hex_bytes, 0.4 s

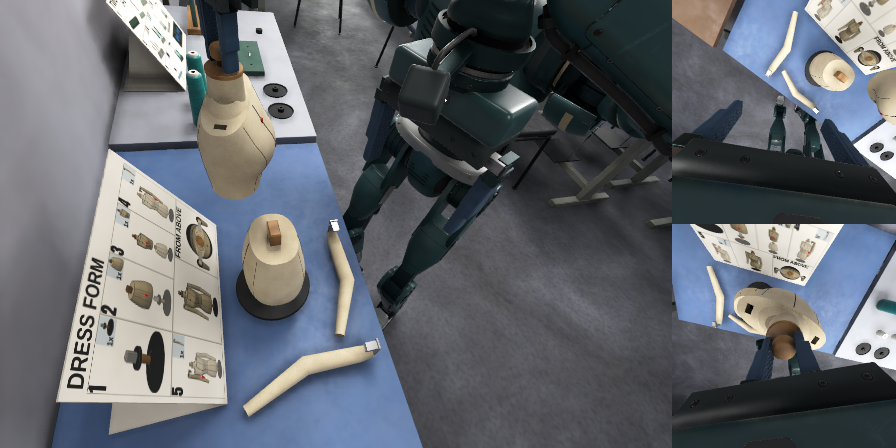R -119 224 441, 1 100 0, -68 0 73, 29. L 117 226 242, 0 100 0, -64 0 77, 110. Base. Camera 704, 12 78 61, 99 -16 0

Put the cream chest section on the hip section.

8224858287F88115ECFE4800800800800800800000800800800
